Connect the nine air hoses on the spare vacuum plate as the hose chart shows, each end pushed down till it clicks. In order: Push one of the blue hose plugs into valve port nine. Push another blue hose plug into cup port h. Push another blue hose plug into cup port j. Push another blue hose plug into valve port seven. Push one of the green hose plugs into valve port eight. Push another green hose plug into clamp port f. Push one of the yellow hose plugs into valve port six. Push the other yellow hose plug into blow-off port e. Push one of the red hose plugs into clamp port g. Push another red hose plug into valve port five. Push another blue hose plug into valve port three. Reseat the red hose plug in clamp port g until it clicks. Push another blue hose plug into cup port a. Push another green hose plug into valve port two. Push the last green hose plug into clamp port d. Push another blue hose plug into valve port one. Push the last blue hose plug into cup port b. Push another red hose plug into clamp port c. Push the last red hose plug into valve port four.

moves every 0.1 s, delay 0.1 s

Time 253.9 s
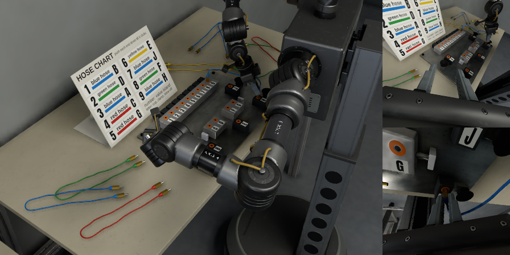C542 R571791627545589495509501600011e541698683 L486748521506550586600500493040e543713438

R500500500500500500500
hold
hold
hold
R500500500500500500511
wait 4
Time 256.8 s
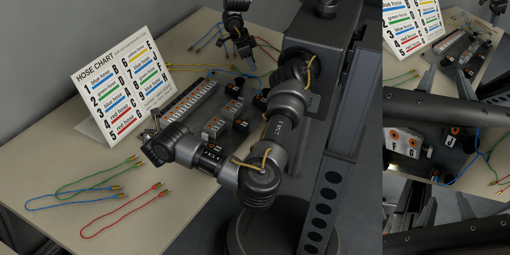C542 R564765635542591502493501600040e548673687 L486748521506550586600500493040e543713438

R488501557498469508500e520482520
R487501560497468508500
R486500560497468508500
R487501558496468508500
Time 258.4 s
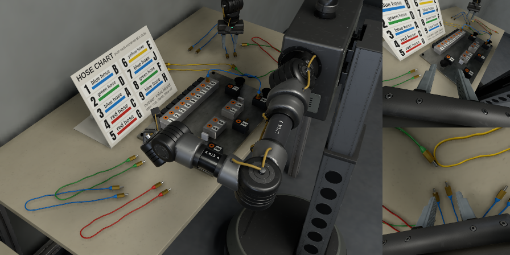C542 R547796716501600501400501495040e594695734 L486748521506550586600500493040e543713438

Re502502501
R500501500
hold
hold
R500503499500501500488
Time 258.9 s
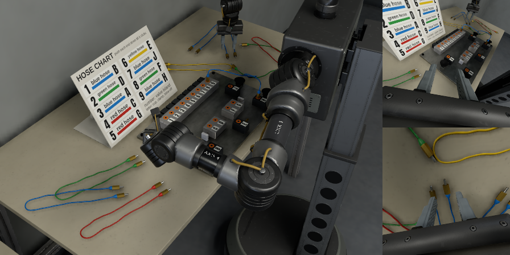C542 R546798717500600500400500491040e595696734 L486748521506550586600500493040e543713438

R500507499
R500512498500501500500
R499516498500501500500
R499519498500502500500
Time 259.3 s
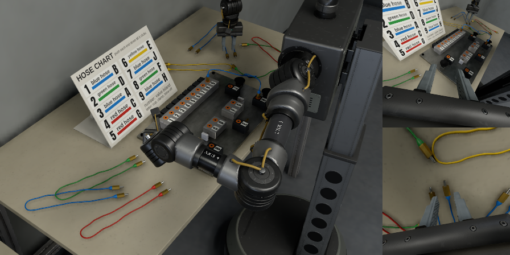C542 R546800717500600500400500492028e594698734 L486748521506550586600500493040e543713438

R499520499
R500516499
R500510499
hold
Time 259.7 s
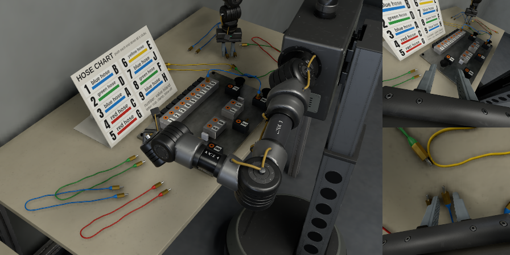C542 R546808716500600500400500494028e592703733 L486748521506550586600500493040e543713438

hold
R500500500
R500500500500500500472
hold
hold
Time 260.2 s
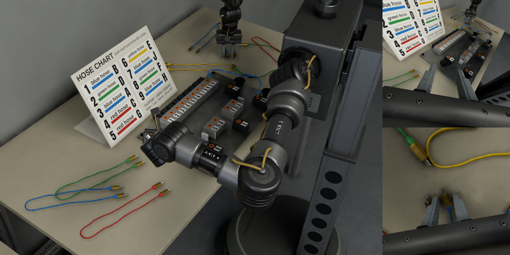C542 R546809716500600500400500494028e592703733 L486748521506550586600500493040e543713438

hold
hold
hold
hold
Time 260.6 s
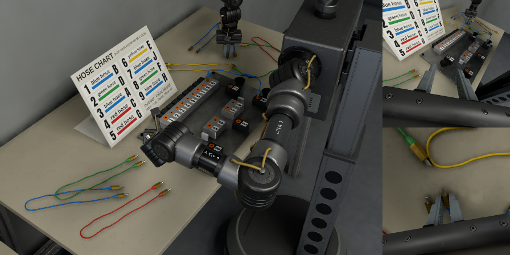C542 R546809716500600500400500494013e592703733 L486748521506550586600500493040e543713438

hold
R499495500500501500500
R495490499500503500500
R485486496500508500500
R475488492500513500500
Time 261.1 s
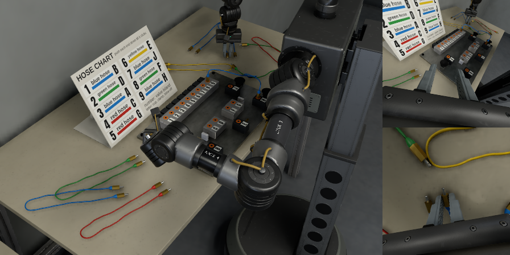C542 R545807716500600500400500496013e592702733 L486748521506550586600500493040e543713438

R469497490500516500500
R469507491501515500500
R478513494500511500500
R488513497500506501510
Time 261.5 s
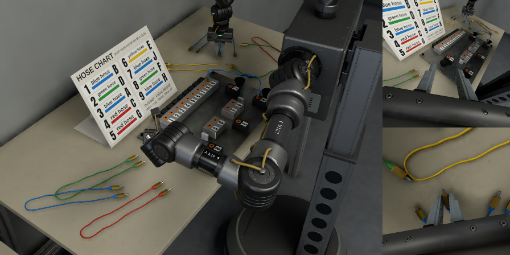C542 R535805713501600500401501514013e583703729 L486748521506550586600500493040e543713438

R497508499500503501505
R499503500
hold
hold
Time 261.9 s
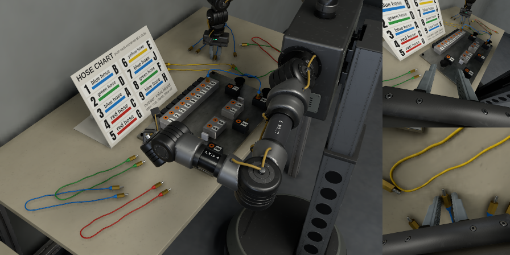C542 R531809712500600500402500521018e580706727 L486748521506550586600500493040e543713438

hold
hold
R501499500495500501500
R501498500489500502500
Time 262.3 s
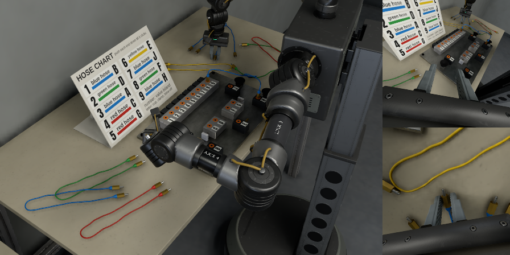C542 R531809712500600500402500520018e580706727 L486748521506550586600500493040e543713438

R500497500481500504500
R500497500474500505500
R500497500470500506500
R500497500468500507500
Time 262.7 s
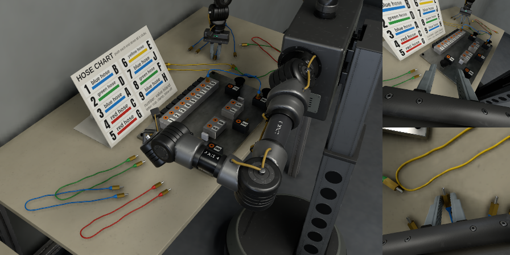C542 R531808711496597478402501520018e587708731 L486748521506550586600500493040e543713438

R500497499468500508500
R500497499468500507500
R499498499468500507500e490524492
R499498499470500507500
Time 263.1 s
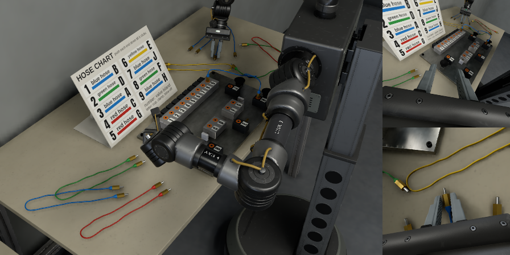C542 R531807711488578439402500520018e591716732 L486748521506550586600500493040e543713438

R501499500476500505500e491525490
R501499499483500503500
R502499499491500501500
R500499499496500501500
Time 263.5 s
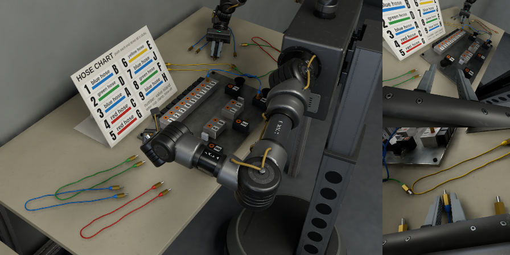C542 R531806711483553417402500520018e587725728 L486748521506550586600500493040e543713438

R500500499
hold
hold
R500502501
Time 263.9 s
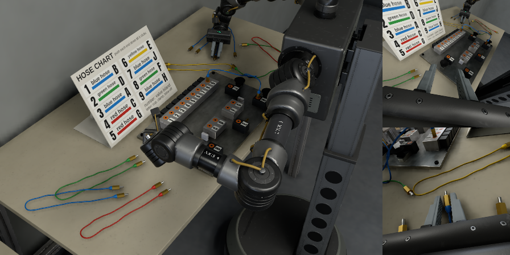C542 R531806711483550415402500520018e587727727 L486748521506550586600500493040e543713438

R500503501500500500482
hold
hold
hold
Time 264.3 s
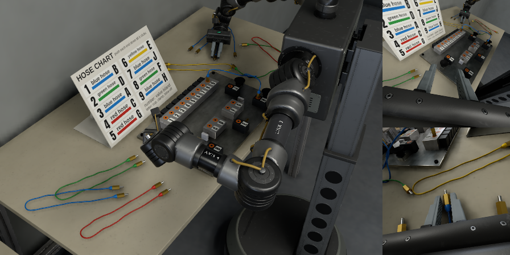C542 R531807711483550415402500520015e586727727 L486748521506550586600500493040e543713438

hold
hold
R500493500
R500482500
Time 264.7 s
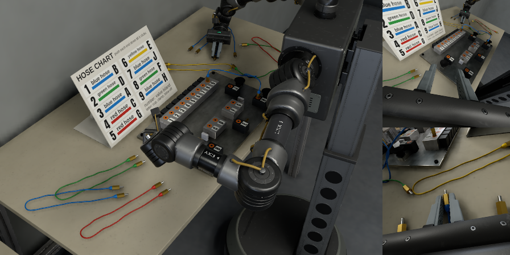C542 R531807711483550415402500520013e586727727 L486748521506550586600500493040e543713438

R500464500
R500451500
R500439500
R501434500
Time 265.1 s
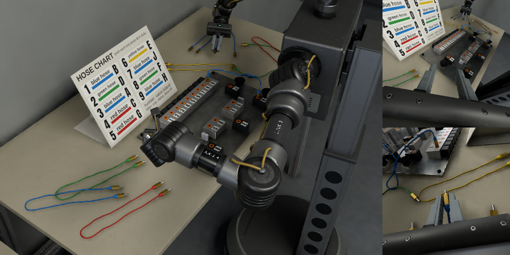C542 R531795711482550415402500520013e591717732 L486748521506550586600500493040e543713438

R501435500
R500441500
R500455500
R500470500
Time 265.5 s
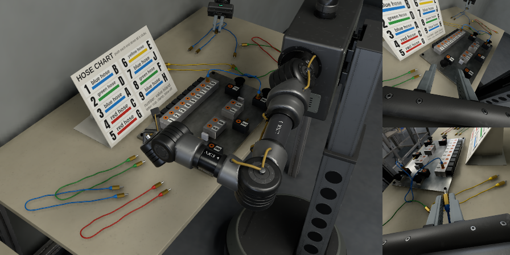C542 R531770711482550415402500520013e598701736 L486748521506550586600500493040e543713438

R500485499
hold
hold
hold
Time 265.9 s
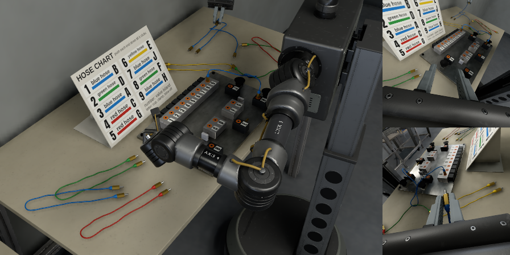C542 R531762711483550415402500520013e600696736 L486748521506550586600500493040e543713438

B496500500
B485500500
B470500500
B457500500
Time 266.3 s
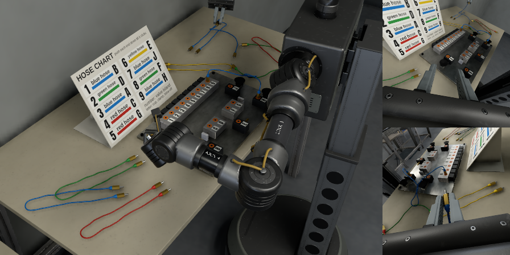C542 R533763711483550415402501520013e602696735 L487748520506550586600500493040e546713437

R506496498 B448500500
B445500501
B446500501
B455500500
